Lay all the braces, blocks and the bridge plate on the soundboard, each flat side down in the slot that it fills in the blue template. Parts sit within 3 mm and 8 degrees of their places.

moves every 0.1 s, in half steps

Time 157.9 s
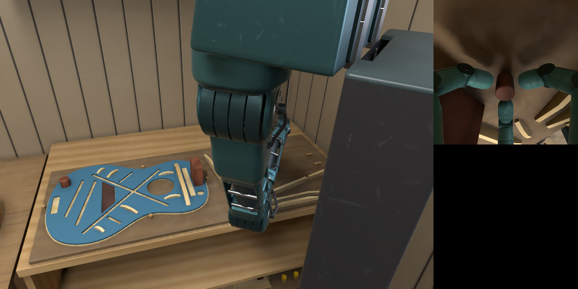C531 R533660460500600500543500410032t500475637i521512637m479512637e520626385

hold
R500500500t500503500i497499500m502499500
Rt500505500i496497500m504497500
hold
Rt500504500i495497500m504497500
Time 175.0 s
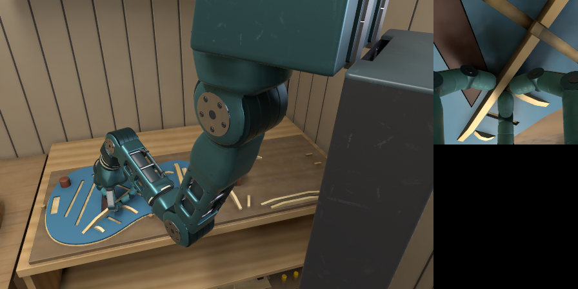C531 R429661429506600500588495453019t500477637i514508635m487508635e485626377

Rt500499500
Rt500502500i503502502
R500498500
R503486501
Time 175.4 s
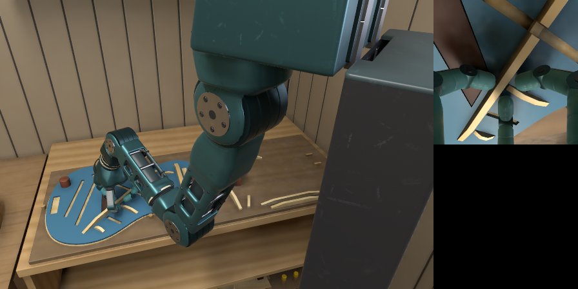C531 R429661429506600500588495453025t500478637i518510636m482510636e485626377

R512472500t500501500
R540470503502506503500
R575474504503514505500
R607480503505518509500
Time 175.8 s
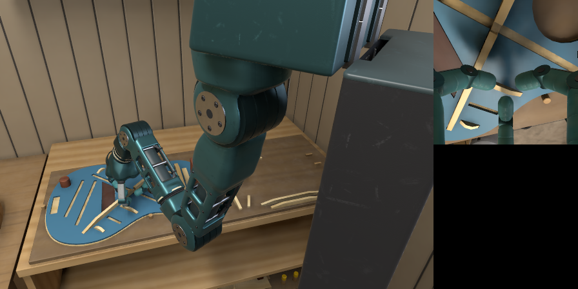C531 R441655430502600502585499447025t500479637i518510637m482510636e490627376

R625484502506522510500
R631486501505522509500
R630488503505522509500
R625490504507522508500
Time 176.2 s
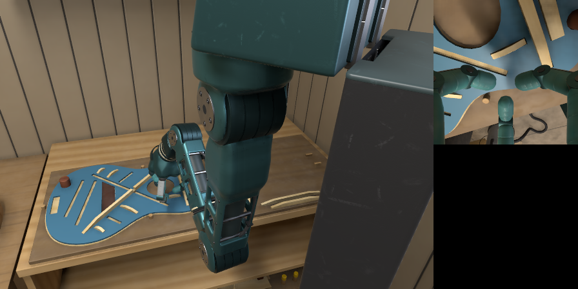C531 R465652430495600506576507436025t500479637i518510637m482510636e504631365

R623490503508522507500
R618492503507520505500
R615496505506520506500
R614498503506520506500
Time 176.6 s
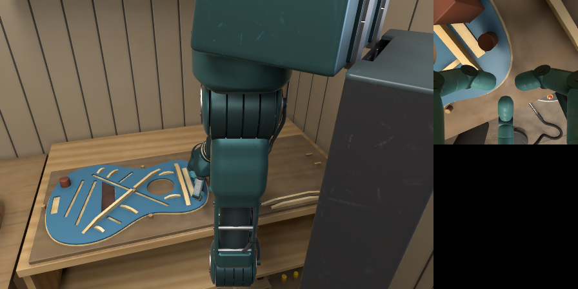C531 R494650431490599513563517424025t500479637i518510637m482510636e508632355

R612498504507520505500
R612496504509520504500
R614496503507520505500
R618496506507520505500
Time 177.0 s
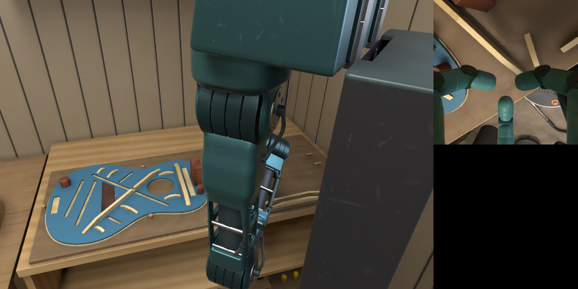C531 R519649431487597521550524417025t500479637i518510637m482510636e508632354

R622498506509520504500
R627498503509522504500
R628500504509522504500
R621502504509520504500
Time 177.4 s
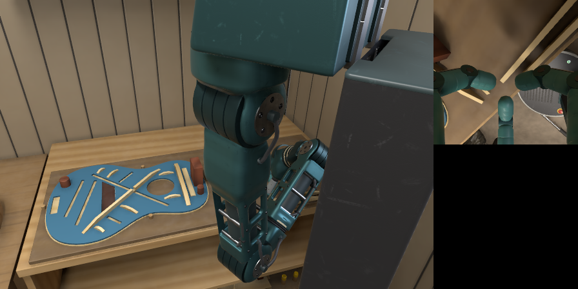C531 R546649432487594530535533412025t500479637i518510637m482510636e515632360

R607502503508520502500
R582506503507516501500
R554510502504510500500
R525506500
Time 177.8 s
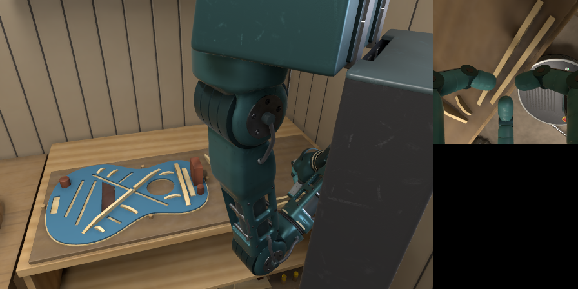C531 R561650433489593535526537411025t500479637i518510637m482510636e522631363

R507502501
hold
hold
R498508501i499500500
R497518499t500503498i497498498m503498498
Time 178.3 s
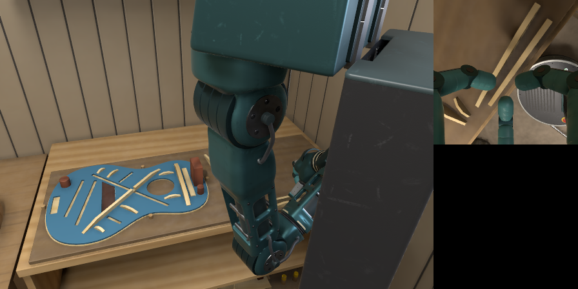C531 R562650433489593536526537411025t500479637i518510637m482510636e522631363

R497530499t500501500i499500500m501500500
R498538501t500502499i497499499m503499499
R500540500t500500501i501500501m500500501
R499536498
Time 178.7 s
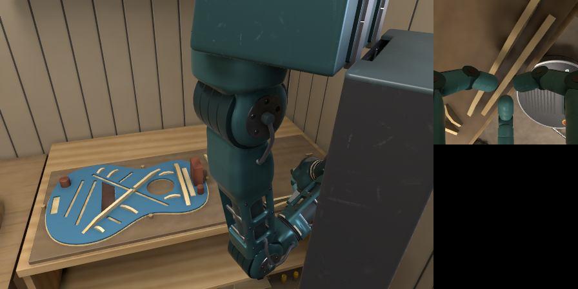C531 R561657433489593535526537411020t500481636i516509636m484509636e520631362

R500524500502502499500
R500514500
R500508500
R500506500
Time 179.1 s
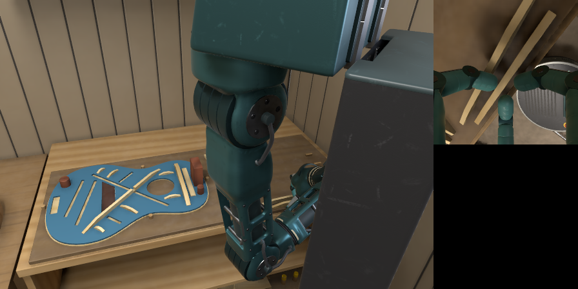C531 R561662433490593536526538411021t500481637i517510637m484509636e518631361

hold
hold
hold
Rt500505500i496497500m504498500
hold
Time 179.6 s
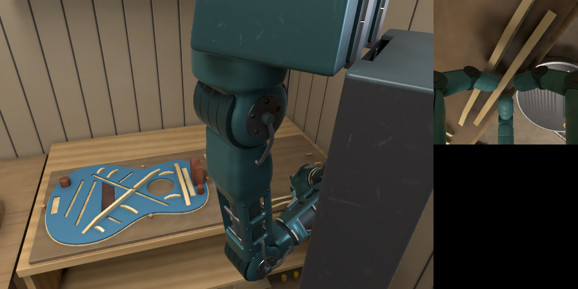C531 R561663433490593536526538411017t500483637i515509637m485508637e518631361

Rt500505500i495497500m504497500
Rt500499500i495497500m505497500
Rt500499499i495497499
R500502500i495497499m505497499
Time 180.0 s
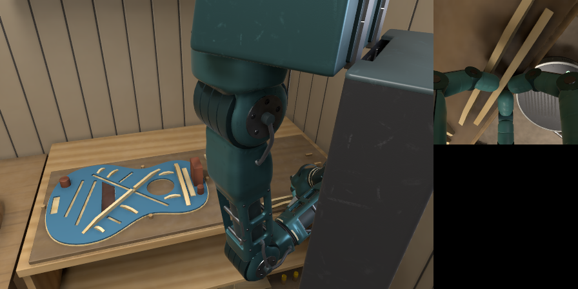C531 R561662433490593536526538411011t500483637i511506637m489506637e518631361

Ri495497499m505497499
Ri500500499m505497500
R500498500i501501500m505497500
R500496500t500503498i497498498m502499497
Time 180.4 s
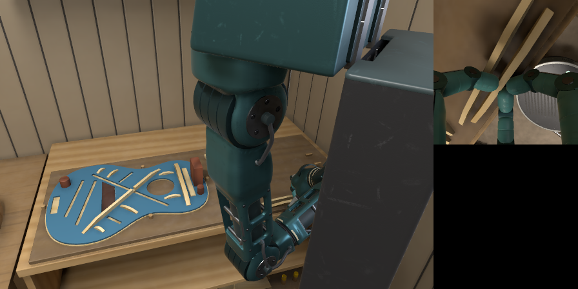C531 R561662433490593536526538411007t500482637i509505636m493504638e518631361

R500490500t500505497i493496496m505497494
R500482500t500507496i491495494m507496493
R500476500i492495494m507496493
R501474502t500507496m508496493
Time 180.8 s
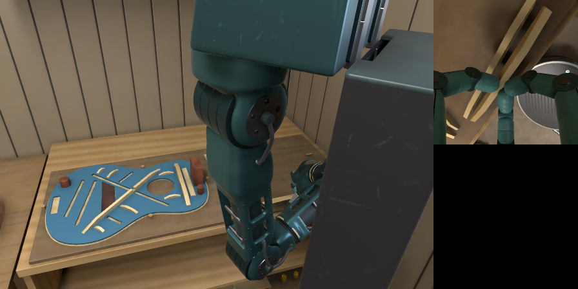C531 R561658433490593536526538411004t500483636i506504635m494504636e519631361

R499478503
R498488501m508496494
hold
hold
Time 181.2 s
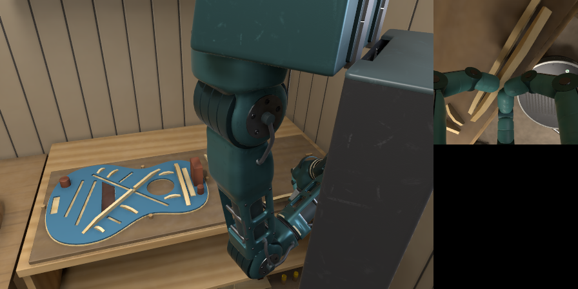C531 R561656433490593536526537411004t500483636i506504635m494504636e520631362

R484480500498496501500
R463458500497490499500
R430452502495482498500
R396456503492476498500
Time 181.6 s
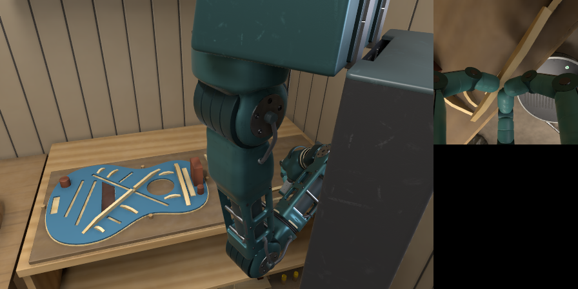C531 R553649433488594533533535412004t500483636i506504635m494504636e519631363

R374464504491472496500
R366472506491470496500
R368480505490468499500
R372484505492468498500
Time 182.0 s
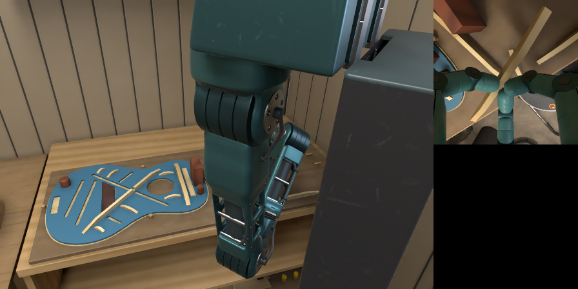C531 R522642434485596522555527421004t500483636i506504635m494504636e514632362

R375488505491470496500
R377490504493470495500
R377492504493470495500t500507496
R377494504493470495500
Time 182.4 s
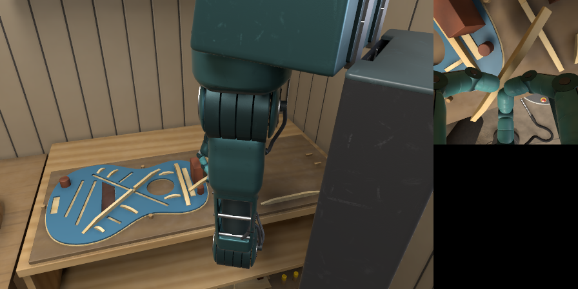C531 R495640435486598513572519433004t500483636i506504635m494504636e510631366

R372496505494470497500
R369496506495470496500
R368498505494470494500
R364500502493468492500
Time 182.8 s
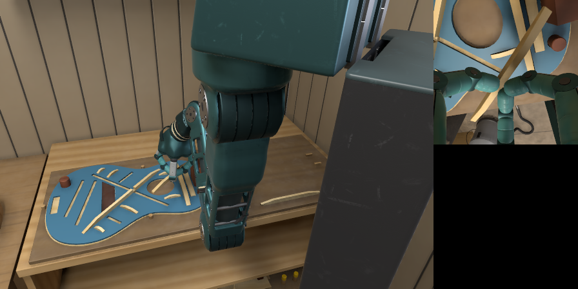C531 R470640435489599506585513448004t500483636i506504635m494504636e503629375

R360502502495468491500
R356506504496468493500
R357510506496468493500
R361512506498468492500
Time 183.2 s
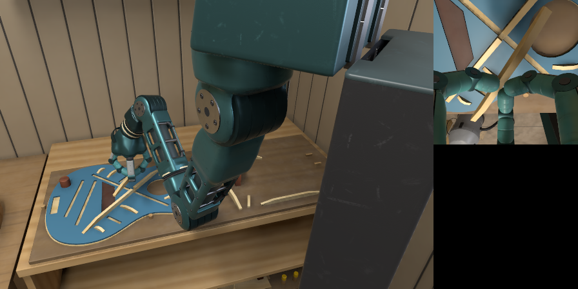C531 R436641436497600500596503473004t500483636i506504635m494504636e488624386

R366516506498468492500
R368520505498468492500
R377524504501472493500
R386530504502474495500
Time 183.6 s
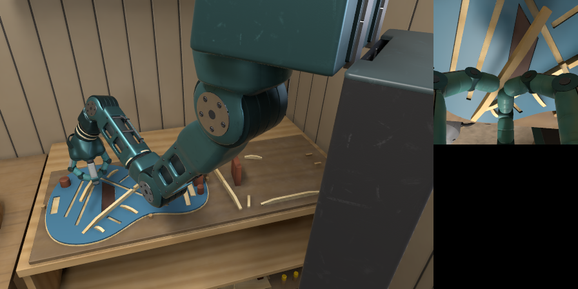C531 R409646437505600498600495494004t500483636i506504635m494504636e470613393

R406534504500478496500
R427538504501482497500
R455540505502490499500
R479538503501494502500
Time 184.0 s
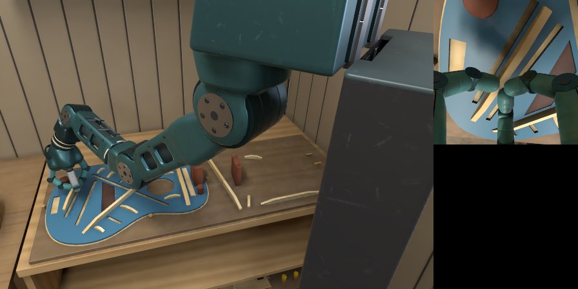C531 R396653437508600498600492505004t500483636i506504635m494504636e459602396

R494524501501498502500
R498508501
hold
hold
R500502500500500504500
